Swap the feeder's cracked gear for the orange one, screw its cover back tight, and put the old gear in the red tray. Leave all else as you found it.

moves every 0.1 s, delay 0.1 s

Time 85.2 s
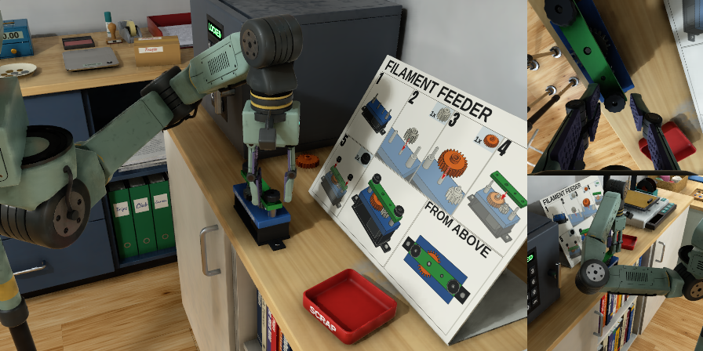C529 R504609432501600499600499491037e454592494

hold
hold
hold
hold
hold
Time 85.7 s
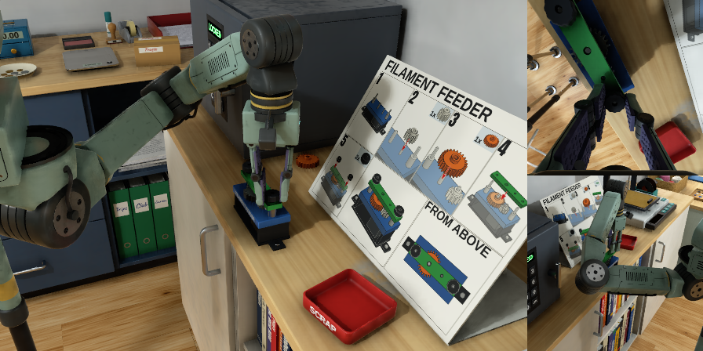C529 R504609432501600499600499490024e454592494

hold
hold
hold
hold
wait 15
R500500500501494500500
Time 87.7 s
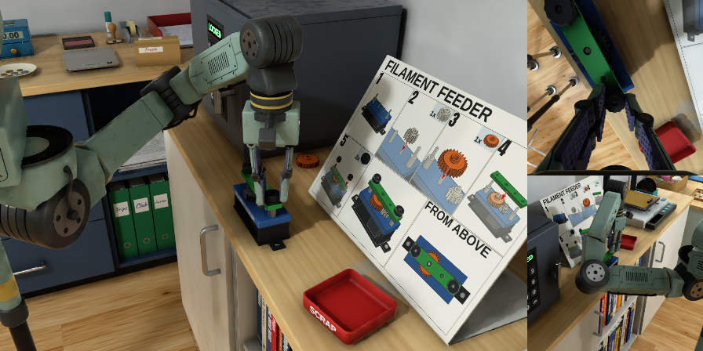C529 R504609432501600499600498491024e454592494

R500500500501479500500
R499500500500465500500
R499500500500460500500
R499500500500459500500
R500500500500459500500
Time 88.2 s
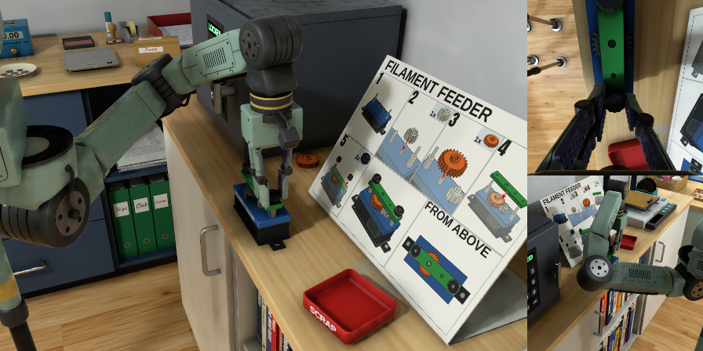C529 R504609432502600500591498541024e450586495

R500500500500460500500
R500500499500460500500
R500500499500460500500
R500500500500460500500
R500500500500459500500
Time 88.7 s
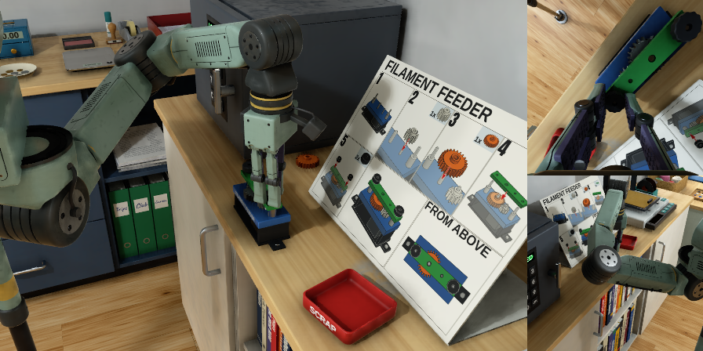C529 R504609432502600501539498592024e444574494

R500500500500459500500
R500500499500461500500
R500500499500460500500
R500500499499460500500
R500500500499460500500
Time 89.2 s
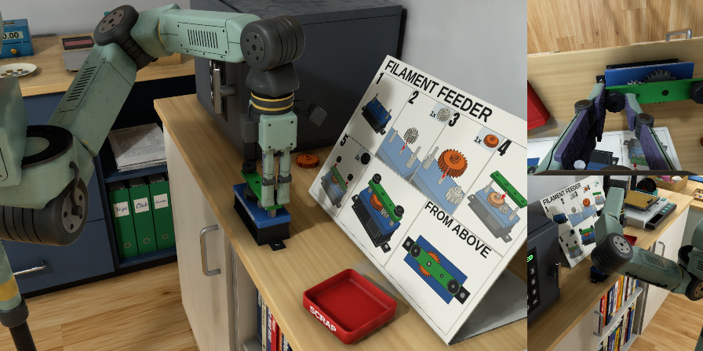C529 R504609432500600502465498594023e437562490

R500500500500500500500
hold
hold
hold
hold
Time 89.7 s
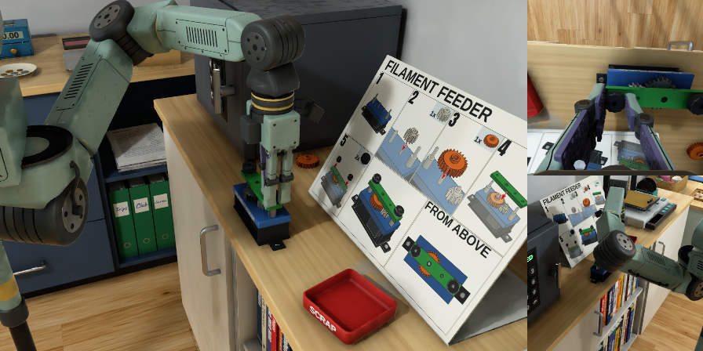C529 R504609432500600502458498591024e436560489

R500500500500500500514
hold
hold
hold
hold
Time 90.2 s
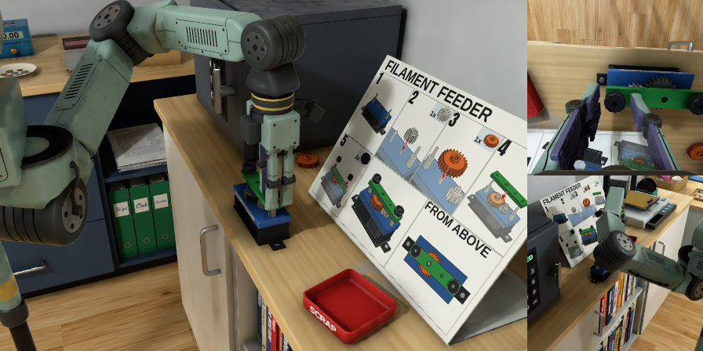C529 R504609432500600502458499591038e436560489

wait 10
Re509515506
Re517529511
Re520534511
Re521534508
Re522535506
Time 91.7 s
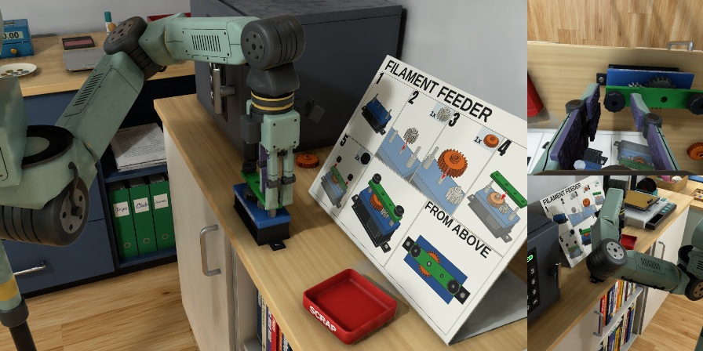C529 R504609432500600502458499591038e441569493

Re522533503
Re519527501
hold
hold
hold
